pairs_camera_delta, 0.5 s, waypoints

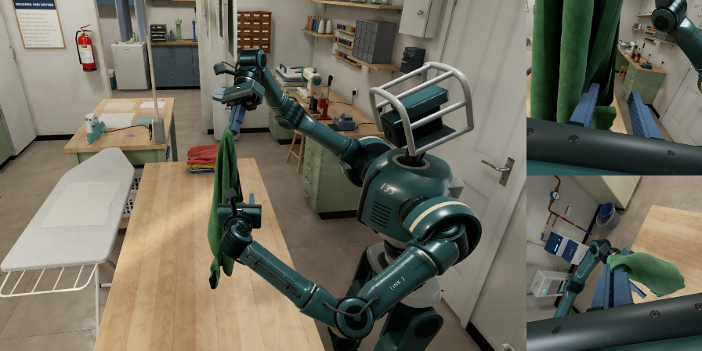R -76 -120 918, -23 93 -30, -73 4 68, 2. L -59 63 1014, 2 -42 91, 100 4 0, 40. Base. Camera 1790, 2 -89 -46

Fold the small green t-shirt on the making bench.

R: position x=+0 y=+0 z=+0 rotation rx=+0.0 ry=-0.1 rz=+0.0 grip=-2 | L: position x=+2 y=-2 z=+3 rotation rx=+0.2 ry=-6.5 rz=-3.4 | base forward=+0 left=+0 turn_left=+0.0
